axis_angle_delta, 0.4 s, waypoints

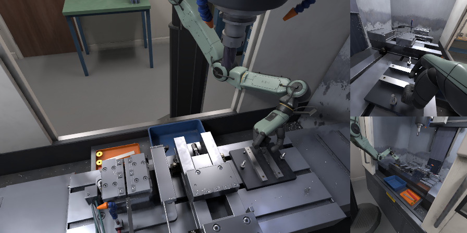R 509 558 997, 40 25 -88, 57 -82 2, 12, tips 22 34 129, 23 79 130, 8 52 89, -13 48 80. Base. Camera 1119 414 1730, -64 -26 -73, -39 92 2

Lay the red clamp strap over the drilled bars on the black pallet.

position: -1.3 -2.0 3.1; rotation: 0.24 -0.20 0.95 3.6; gripper: 3.4; thumb: -0.3 -1.6 0.8; index: -0.3 1.4 0.7; middle: 0.0 0.0 -0.1; ring: 0.0 0.0 0.0
